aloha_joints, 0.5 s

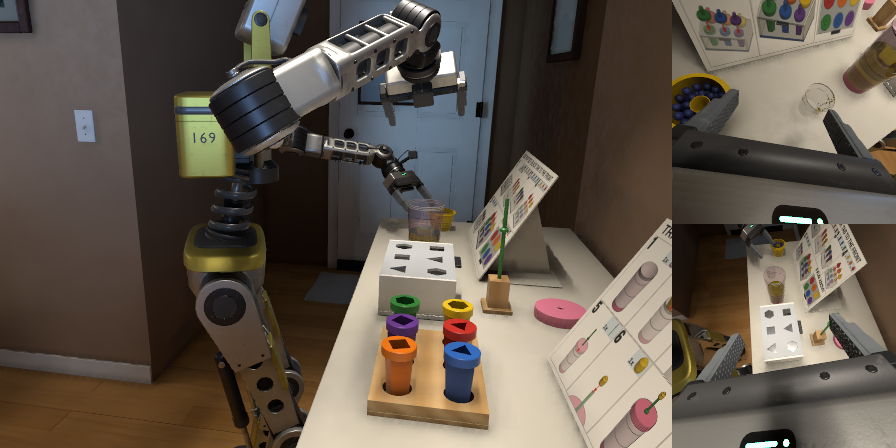R joints 70 100 -40 128 -44 65 -41, 327 -240 1211, 37 69 -63, 93 -34 17, 110. L joints 35 59 -41 72 -63 56 -71, 529 330 898, 42 -67 -61, -83 -55 4, 110. Torso joints 452. Base. Camera 4 -1140 1274, 17 95 -27, 98 -17 1
[0.614, 1.024, -0.722, 1.262, -1.108, 0.984, -1.243, 1.00, 1.222, 1.739, -0.704, 2.241, -0.773, 1.133, -0.719, 1.00, 0.452, 0.000, 0.000, 0.000]

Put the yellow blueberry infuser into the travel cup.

[0.787, 1.060, -0.844, 1.280, -1.392, 0.889, -0.762, 1.00, 1.222, 1.738, -0.704, 2.240, -0.773, 1.134, -0.719, 1.00, 0.452, 0.000, 0.000, 0.000]
